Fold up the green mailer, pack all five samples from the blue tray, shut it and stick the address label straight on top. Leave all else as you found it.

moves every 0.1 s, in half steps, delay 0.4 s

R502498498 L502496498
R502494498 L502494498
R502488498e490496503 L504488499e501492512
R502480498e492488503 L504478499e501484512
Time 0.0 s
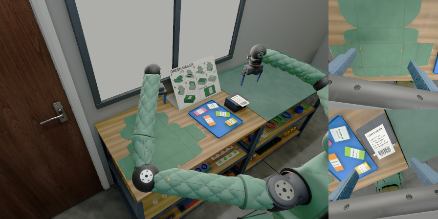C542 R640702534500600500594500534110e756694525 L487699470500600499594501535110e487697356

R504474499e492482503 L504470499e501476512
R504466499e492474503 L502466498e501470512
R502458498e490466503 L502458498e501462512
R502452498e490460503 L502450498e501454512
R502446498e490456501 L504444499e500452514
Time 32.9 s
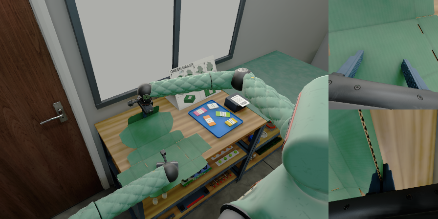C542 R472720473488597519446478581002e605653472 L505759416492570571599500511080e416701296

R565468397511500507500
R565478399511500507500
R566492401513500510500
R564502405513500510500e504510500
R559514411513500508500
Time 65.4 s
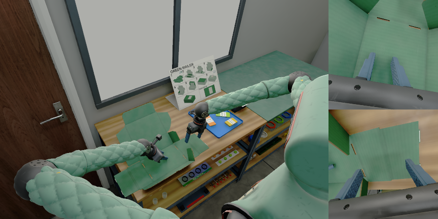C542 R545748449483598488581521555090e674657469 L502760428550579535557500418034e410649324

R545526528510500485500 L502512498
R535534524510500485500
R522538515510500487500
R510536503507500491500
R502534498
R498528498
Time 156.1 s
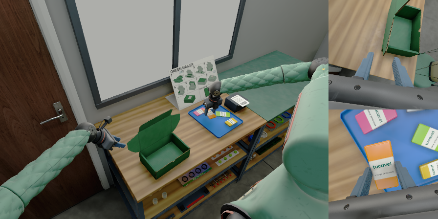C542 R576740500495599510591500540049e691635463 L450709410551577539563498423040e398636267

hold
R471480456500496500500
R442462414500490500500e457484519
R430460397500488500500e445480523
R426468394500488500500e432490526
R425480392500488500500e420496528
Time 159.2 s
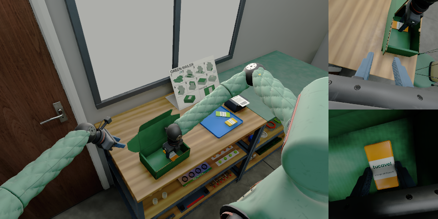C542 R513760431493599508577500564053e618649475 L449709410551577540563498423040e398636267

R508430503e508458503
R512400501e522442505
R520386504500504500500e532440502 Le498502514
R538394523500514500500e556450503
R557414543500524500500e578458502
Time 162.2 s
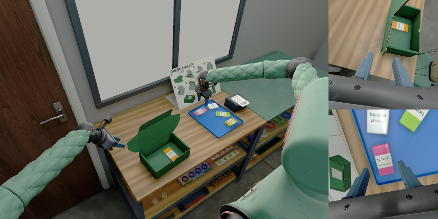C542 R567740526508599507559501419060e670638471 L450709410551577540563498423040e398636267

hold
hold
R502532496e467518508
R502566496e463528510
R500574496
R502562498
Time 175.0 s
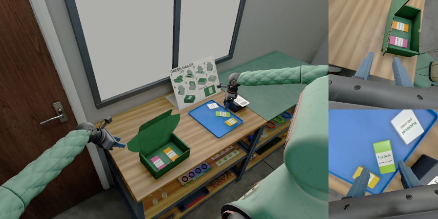C542 R605740519489599501514501599060e708636453 L450709410551577539563498423040e398637267

R498520500
R499512496
R501512494
R500508496
hold
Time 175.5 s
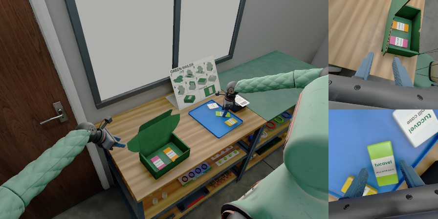C542 R605757520489599501514501599067e703640457 L450709410551577539563498423040e398637267

hold
R500496498500500498460
R500496498500500500460
R500496498500500500460
R500496496500500500490
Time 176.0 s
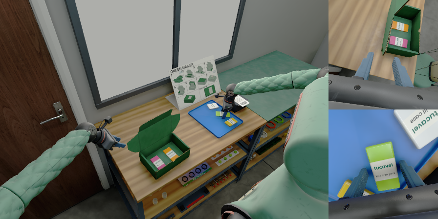C542 R605761520489599501514501599067e702641457 L450709410551577539563498423040e398637267

R499496496500500500490
R500496498500500500490
R498492498
R495464495
R489430491502502500500
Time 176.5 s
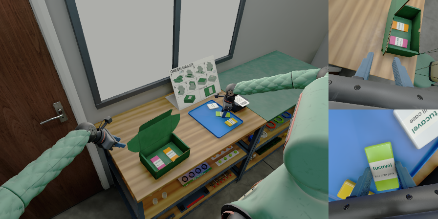C542 R605761520489599501514501599049e702641457 L450709410551577539563498423040e398637267

R476404479500506500500e504474497
R467400470500506500500e496468501
R477436477e491482505
R491474491
R498496498498502500500
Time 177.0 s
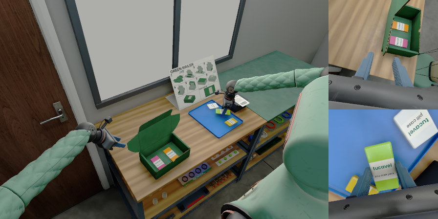C542 R603751519489599502515500599049e704639456 L450709410551577539563498423040e398637267

hold
hold
hold
hold
hold
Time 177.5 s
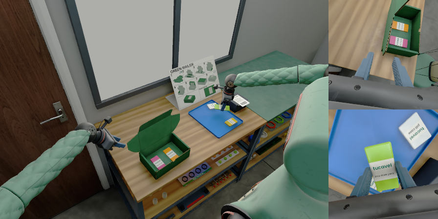C542 R599740515489599501518501598049e706635455 L450709410551577539563498423040e398637267

hold
R500496498
hold
hold
hold
R465480457500508500500
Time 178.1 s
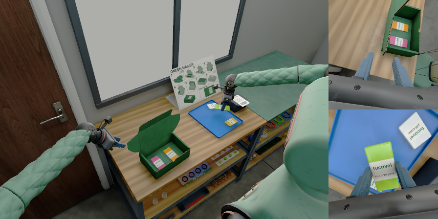C542 R599740515489599501518501598049e706635455 L450709410551577539563498423040e398637267

R429466421500516500500
R414468409500518500500e454484527
R416480411500518500500e442484533
R414486411500518500500e437488535
R412488409500518500500e427490537
R418486409498518500500e425494535
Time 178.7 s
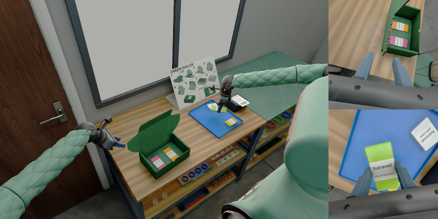C542 R589736505489599502526500597049e704634456 L450709410550577539563498423040e398637267

R418478409498518500500e421492535
R419480407500520500500e411492535
R418484409500520500500e407492535
R414490413500518502500e397494534
R410494414500516502500e385496532
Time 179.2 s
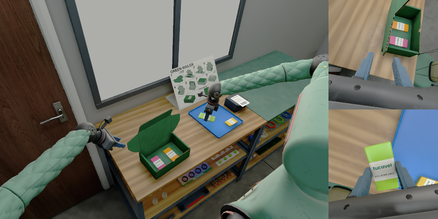C542 R566733481490599504542500591049e690631463 L450709410551577539563498423040e398637267

R410494414500516500500e380498530
R410496412500516500500e374502525
R411496417500516502500e377508517
R413498421500516502500e376508511
R411498421500514500500e372512507
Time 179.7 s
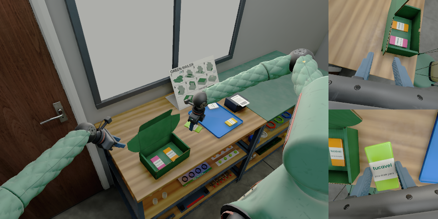C542 R542730457491599506557500582049e666628472 L449709410551577539563498423040e398637267

R411500423500514500500e373514501
R413504423498514500500e372518492
R410506425500514502500e375520487
R425526436500512502500e387532482
R444552449500510502500
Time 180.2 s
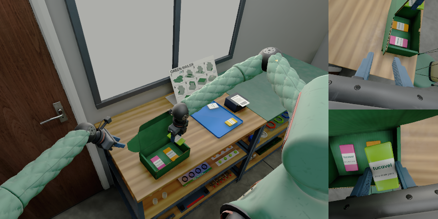C542 R517730434493599507569500572049e632628476 L449709410551577540563498423040e398636267

R469572470
R487580488
R499582496e475558493
R502568496e477548491
R502546496e485534494
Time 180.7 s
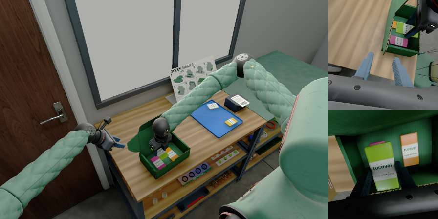C542 R496739417493599508577500564049e602634472 L449709410551577540563498423040e398637267

R504526499
R504510499
hold
hold
hold
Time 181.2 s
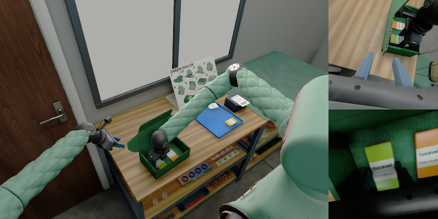C542 R495757416493599508577500564049e595647470 L449709410551577539563498423040e398636267

hold
R502498500
R504500502
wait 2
R504498500500500500514
R504498500500500500511
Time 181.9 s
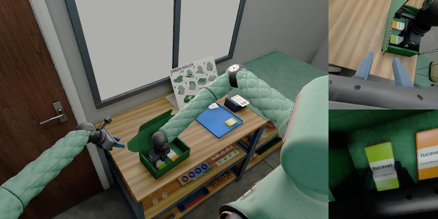C542 R495759416493599508577501564049e596648470 L449709410551577540563498423040e398636267

hold
hold
hold
R502476498
R504442500
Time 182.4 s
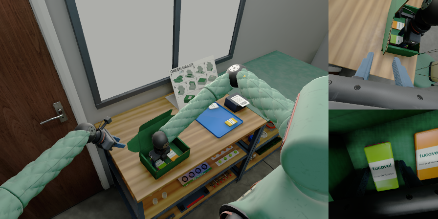C542 R495759416493599508577501564060e596648471 L449709410551577539563498423040e398636267

R508410503500502500500e511448505
R515390506e521434507 Le500510514
R534396518500508500500e543442509
R562414540500520500500
R584448557500528500500
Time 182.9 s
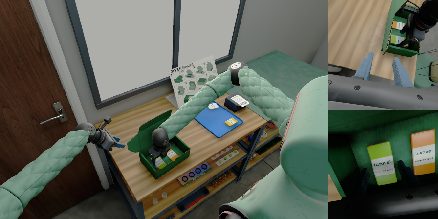C542 R496751416493599508577501564060e597645471 L449709410551577540563498423040e398636267

R595478564500532500500e601490512
R601492567500534500500e608494509
R603496567500534498500e608506503
R605502567500534498500e611512497
R603504567500534500500e614508494
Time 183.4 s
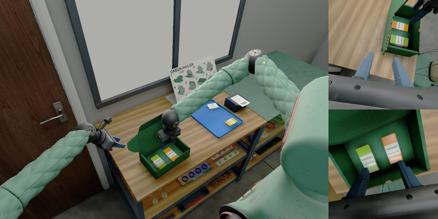C542 R510730426494599509586501550060e616630475 L449709410551577540563498423040e398636267

R604504571500534500500e610506487
R608508576500536498500e611508483
R604508571500538498500e601514478
R600502571500542500500e598510474
R600506569500542500500e590512471
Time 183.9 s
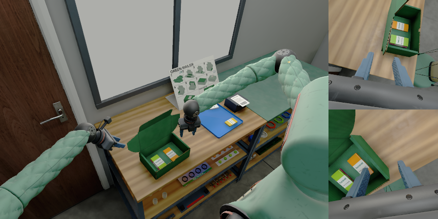C542 R538729445497599510598501519060e649630475 L449708410551577540563498423040e398636267

R600502569502544498500
R599502564502544498500
R601502563500544500500
R599502562500544500500e569508464
R597506566500544500500e558504467
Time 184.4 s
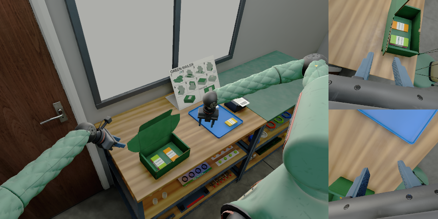C542 R566732465501599510598501481060e681632467 L450709410551577540563498423040e398636267

R592510568500544498500
R590516567500542498500
R589518565502540500500
R593520564502540500500
R569514545500530498500
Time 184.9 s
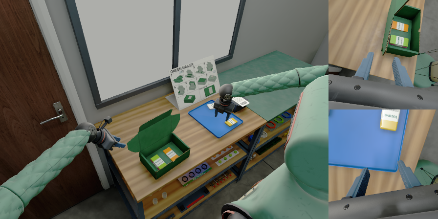C542 R593734484505600508581501442060e705635455 L450709410551577540563498423040e398636267

R532504518e496498501 Le501502512
Re487494510
hold
R498496498
hold
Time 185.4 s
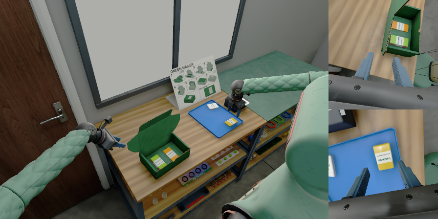C542 R615739499508599506557500418060e717639447 L450709410550577539563498423040e398636267

hold
R499496496
R497496496
hold
hold
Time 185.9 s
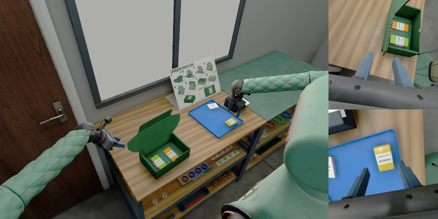C542 R615739500509599506558500418060e717638447 L450709410551577539563498423040e398636268

R499502496502500500503
R497534492
R493566489500502500500
R493574491
R495564495e462512528
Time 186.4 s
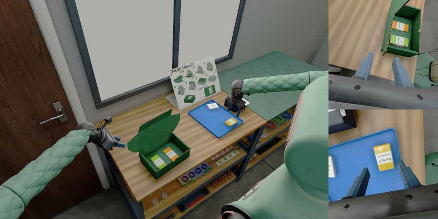C542 R614739499509599506558500418060e717638447 L450709410551577539563498423040e398636268

R499542496e471504521
R500520498
R499516496
R499516496
hold
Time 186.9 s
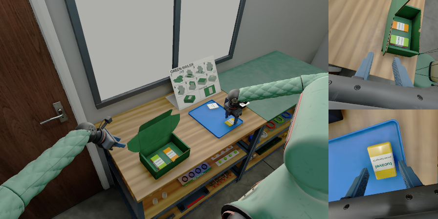C542 R613756498509599506557500418063e712641451 L450709410551577539563498423040e398636268

R500500498
hold
hold
hold
hold
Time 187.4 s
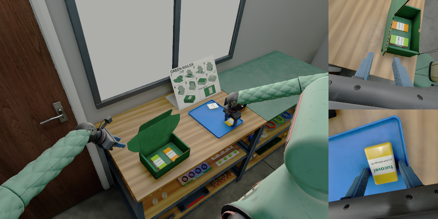C542 R613760498509599506557500418063e710642452 L450709410551577539563498423040e398636267

R500496496500500500460
R500496498500500500460
R500496498500500500460
R498496498500500500460
R498496498500500500490
R500496496500500500490
R500496496500500500490
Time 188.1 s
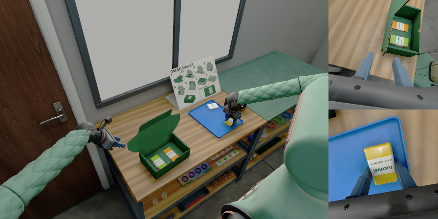C542 R613760498509599506557500418049e710642452 L450709410551577539563498423040e398636267

hold
R498480498
R494448497500498500500
R485420490500494500500
R474404481500488500500e500478502
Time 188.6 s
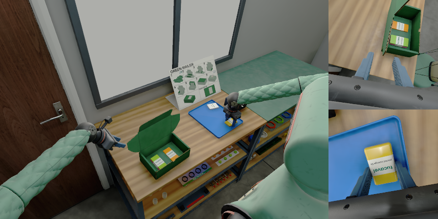C542 R613760498509599506557500418049e710643452 L450709410551577539563498423040e398636267

R474418479500488500500e493478505 Le501510512
R487460488
R499492496500498500500
hold
hold
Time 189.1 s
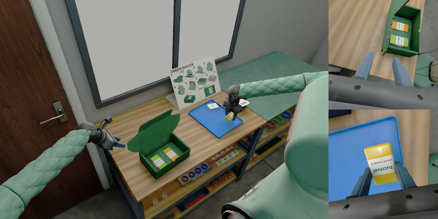C542 R609743495508599507562501422049e713639450 L450709410551577539563498423040e398636267

hold
hold
R499494496
hold
hold
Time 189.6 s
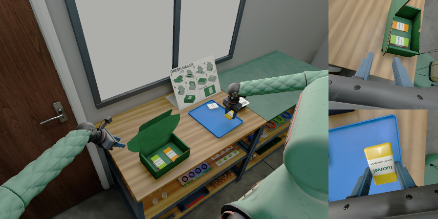C542 R608741495508599507563500423049e714638449 L450709410551577539563498423040e398637267

hold
R459484469500480500500
R419470440500458500500
R400466429502450498500e428482548
R400472431500450498500e423478549
R401476434500450500500e414488548
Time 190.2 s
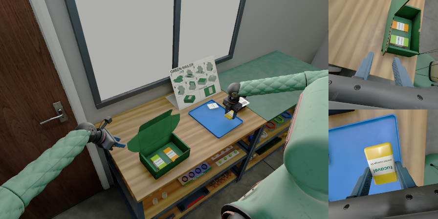C542 R608741495508599507563500423049e714638449 L450709410551577539563498423040e398637267

R404484432498448500500e414494546
R404486430498448500500e410490545
R408488428500450502500e406488541
R404488430500450502500e398490540
R401488434500450500500e388492539
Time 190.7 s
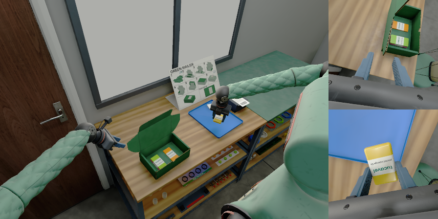C542 R583734478505599510591500458049e698634459 L449709410551577539563498423040e398637267

R402492432500452500500e387494535
R404496428500452502500e384498528
R404492426500454502500e380496524
R404488430500456500500e377494519
R404494430500456500500e374502513
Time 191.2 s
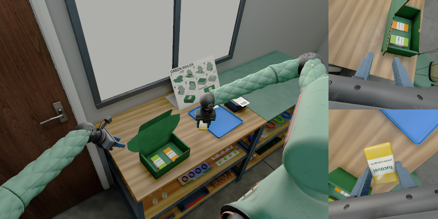C542 R556731459500599511600500505049e673631470 L450709410551577539563498423040e398636267

R406502430500458502500e378508507
R423526440500466502500e393522503
R441554453500474500500e407538501
R467576472e436552500
R484582486500496502500e456554501 Le500508516
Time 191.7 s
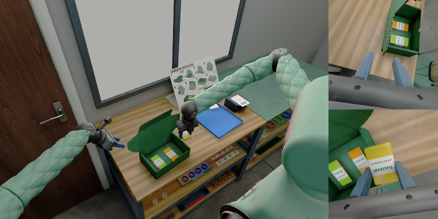C542 R529730440495599510588500547049e642629475 L449709410551577539563498423040e398637267

R497578496
R502570500
R502546502
R502530500
R502512500
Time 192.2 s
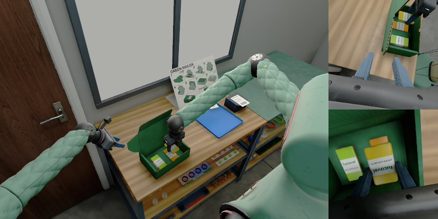C542 R514746429493599508577500564049e620638475 L449709410551577540563498423040e398636268

hold
hold
hold
R504498499500500500514
R504498499500500500511
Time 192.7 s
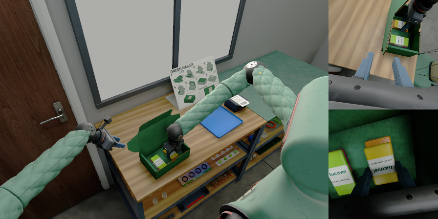C542 R514758430493599508577500564049e618646475 L449709410551577540563498423040e398637267

hold
R502498500
R502492500
R502462500e496480500
R504428502e510458503
R513398506500498500500e524442503 Le500510516
R529392512500496500500e546440504
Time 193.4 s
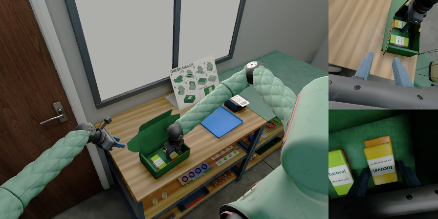C542 R514758430493599508577500564060e619646475 L449709410551577540563498423040e398637267

R552402539500488500500e574442501
R575434564498480500500e605460499
R585470577498476500500e610486493
R590488588500472500500e612496490
R586500585500470498500e600504486
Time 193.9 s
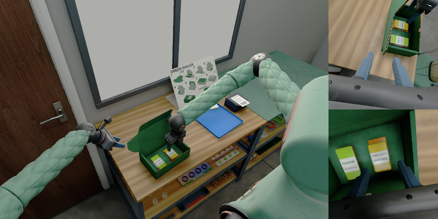C542 R517739431493599508576500565060e626633476 L449709410551577540563498423040e398636267

R582498591500470500500e593502483 Le502500516
R575498596500470500500e583504482
R572496600502468500500e573504481
R568506601502468500500e557512483
R564508605500468500500e546514485
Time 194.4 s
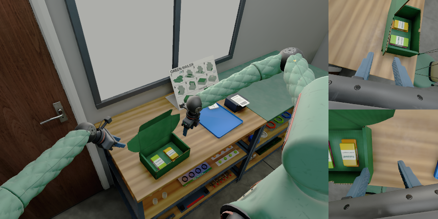C542 R539730452491599506558501581060e658627473 L450709410551577540563498423040e398637267

R560506604500466498500e531512490
R560508604502466498500e521512493
R558506604502468500500e513514496
R559506610500468500500e510516497
R563508612500466500500e498512502
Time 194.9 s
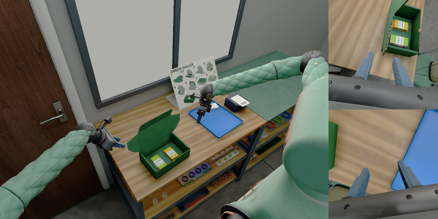C542 R557731480489599502531501595060e680629467 L449709410551577540563498423040e398636267

R565512611502466500500
R562512604502468500500
R557512596502470500500e481520510
R553514591502470500500e472516513
R548514584502472500500e464516516
